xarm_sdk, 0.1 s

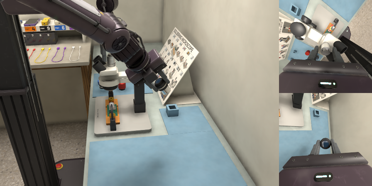R 424 -252 278, 56 35 -75, 80 0 60, 35. L 271 5 278, -1 -1 -100, -88 -47 1, 48. Base. Camera 269 -968 655, 10 86 -49, 99 -12 -1
right.set_servo_cartesian([423.8, -252.2, 277.9, 141.4, -16.3, 102.9])
right.set_gripper_position(269)
left.set_servo_cartesian([271.4, 5.3, 278.3, 179.5, -0.1, -62.1])
left.set_gripper_position(371)
base.move(0.0, 0.0, 0.0)

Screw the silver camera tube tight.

right.set_servo_cartesian([423.8, -252.0, 278.2, 141.3, -16.3, 102.9])
right.set_gripper_position(139)
left.set_servo_cartesian([271.7, 5.0, 277.8, 179.5, -0.1, -47.1])
base.move(-0.1, 0.1, 0.0)
